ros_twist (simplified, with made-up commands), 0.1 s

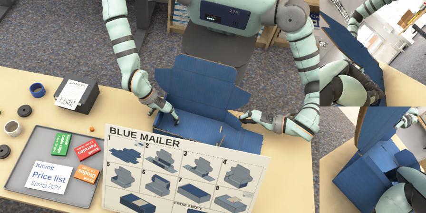R 575 -93 794, 6 0 -100, -2 100 0, 81, tips 13 -11 103, 18 89 104, 3 90 105. L 502 173 809, 1 -58 -82, 0 82 -58, 0, tips 11 -42 102, 18 -38 104, 3 -39 103. Base. Camera 1100 69 1717, -52 -17 -84, -34 94 2

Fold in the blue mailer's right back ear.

right_twist: {linear: {x: 0.000, y: 0.000, z: 0.000}, angular: {x: 0.00, y: 0.00, z: 0.00}}
right_gripper: {position: 0.081}
right_thumb: {thumb_x: 0.000, thumb_y: 0.000, thumb_z: 0.000}
right_index: {index_x: 0.000, index_y: 0.000, index_z: 0.000}
right_middle: {middle_x: 0.000, middle_y: 0.000, middle_z: 0.000}
left_twist: {linear: {x: 0.081, y: -0.022, z: 0.002}, angular: {x: 0.00, y: 0.00, z: 0.00}}
left_gripper: {position: 0.000}
left_thumb: {thumb_x: 0.000, thumb_y: 0.000, thumb_z: 0.000}
left_index: {index_x: 0.000, index_y: 0.000, index_z: 0.000}
left_middle: {middle_x: 0.000, middle_y: 0.000, middle_z: 0.000}
cmd_vel: {linear: {x: 0.000, y: 0.000}, angular: {z: 0.00}}
